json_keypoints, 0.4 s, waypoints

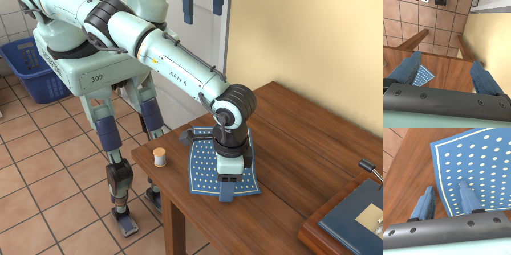R 573 -59 15, -2 1 -100, -77 64 2, 47. L 216 168 243, 0 0 -100, 0 100 0, 94. Camera 906 -421 591, -60 48 -64, 62 78 0
{"right": {"points": [574.8, -60.8, 135.2, 598.5, -80.8, 14.6, 547.3, -38.0, 15.9]}, "left": {"points": [215.7, 168.1, 362.9, 215.8, 225.1, 243.0, 215.8, 111.1, 242.9]}}

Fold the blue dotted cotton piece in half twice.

{"right": {"points": [568.8, -55.9, 129.8, 585.3, -69.2, 9.3, 548.8, -38.6, 10.4]}, "left": {"points": [215.9, 168.2, 362.8, 216.0, 225.2, 242.8, 216.0, 111.2, 242.9]}}
